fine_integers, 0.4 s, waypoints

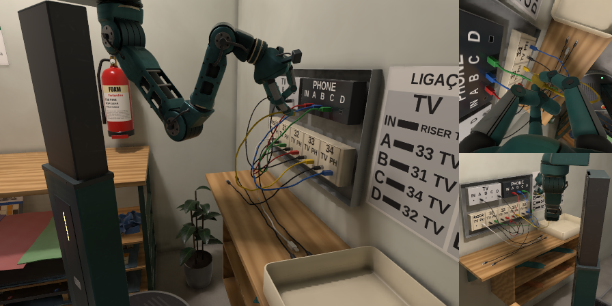R 231 -507 396, 36 -34 -87, -59 64 -50, 25, tips 0 30 107, 14 8 153, -14 8 154. Base. Camera -421 -826 493, 75 60 -30, 63 -78 1
23077,-50747,39569,-10449,26423,-6858,2486,0,2974,10653,1386,800,15313,-1424,822,15372,0,0,0

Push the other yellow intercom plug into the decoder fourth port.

27803,-58100,39858,-9120,26142,-8487,1006,0,2978,10648,615,517,15028,-808,513,15135,0,0,0
